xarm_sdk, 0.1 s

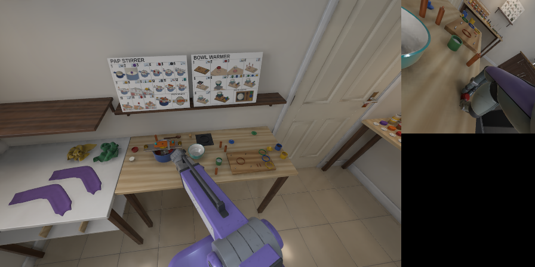R 516 -80 16, -2 2 -100, -49 -87 -1, 13, tips 15 31 123, 24 58 122, 6 60 123, -8 32 78, -18 32 70. Base. Camera 30 136 892, 66 -31 -69, -43 -90 0
arm.set_servo_cartesian([515.8, -80.0, 15.5, -179.6, 1.8, -29.4])
arm.set_gripper_position(120)
arm.move_thumb(14.5, 30.7, 122.6)
arm.move_index(24.1, 57.5, 121.8)
arm.move_middle(6.5, 60.2, 122.9)
arm.move_ring(-8.3, 31.7, 78.4)
arm.move_little(-18.3, 32.4, 70.4)
base.move(0.0, 0.0, 0.0)

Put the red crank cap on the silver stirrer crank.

arm.set_servo_cartesian([515.6, -80.3, 15.7, -179.8, 1.8, -29.4])
arm.set_gripper_position(0)
arm.move_thumb(15.0, 34.5, 121.4)
arm.move_index(23.9, 61.3, 122.5)
arm.move_middle(6.4, 56.0, 122.7)
arm.move_ring(-8.3, 31.6, 78.2)
arm.move_little(-17.3, 32.0, 69.8)
